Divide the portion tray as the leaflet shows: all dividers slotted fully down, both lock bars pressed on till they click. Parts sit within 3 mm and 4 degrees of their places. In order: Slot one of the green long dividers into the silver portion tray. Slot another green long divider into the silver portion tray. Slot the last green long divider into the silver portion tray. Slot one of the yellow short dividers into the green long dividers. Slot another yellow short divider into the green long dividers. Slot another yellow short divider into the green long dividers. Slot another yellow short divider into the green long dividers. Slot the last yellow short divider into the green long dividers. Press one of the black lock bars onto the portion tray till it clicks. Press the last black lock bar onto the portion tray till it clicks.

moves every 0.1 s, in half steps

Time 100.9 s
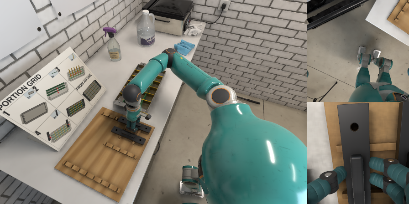C551 R482674349501600499460500408026t500478644i512521646m488521646e522620412 L489593236500600500491500600126t500575645i512426647m488426647e516571176

R500476500t500528487
R500462500
R500452500
R500456500
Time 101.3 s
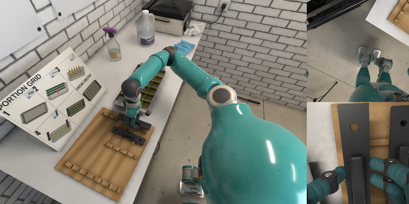C551 R481665349501600499460500408026t500478644i512521646m488521646e522617412 L489593236500600500491500600126t500575645i512426647m488426647e516571176

R498466499
R500482500
hold
hold
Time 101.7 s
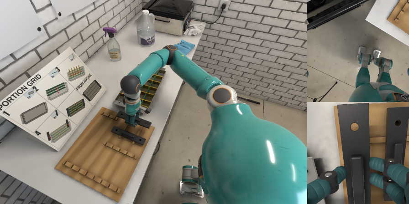C551 R481662349501600499460500408026t500478644i512521646m488521646e522615411 L489593236500600500491500600126t500575645i512426647m488426647e516571176

R500484504
R499466513
R496458535
R493458559499498502500
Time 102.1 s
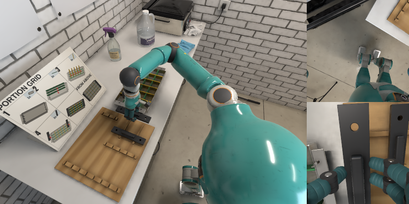C551 R481655355501600499460500408026t500478644i512521646m488521646e524612412 L489593236500600500491500600126t500575645i512426647m488426647e516571176

R491468583499496502500e554472527
R489482602500496500500
R490500608500496500500
R491514602
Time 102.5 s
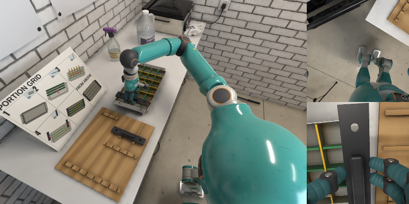C551 R478653376500600498463499407026t500478644i512521646m488521646e537608419 L489593236500600500491500600126t500575645i512426647m488426647e516571176

R491528583500498500500
R494538561500496500500
R496540535
R498534515
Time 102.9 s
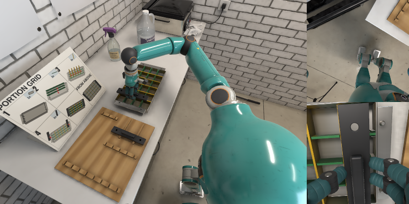C551 R477661388500600498465498406026t500478644i512521646m488521646e544608421 L489593236500600500491500600126t500575645i512426647m488426647e516571176

R501520503
hold
hold
hold
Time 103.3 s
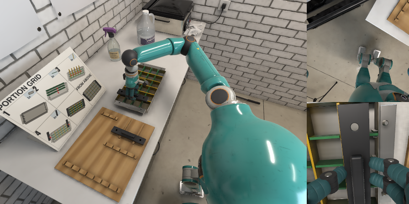C551 R477662388500600498465498406026t500478644i512521646m488521646e544609422 L489593236500600500491500600126t500575645i512426647m488426647e516571176

R496502491
R492504479
R489506468
R487510462
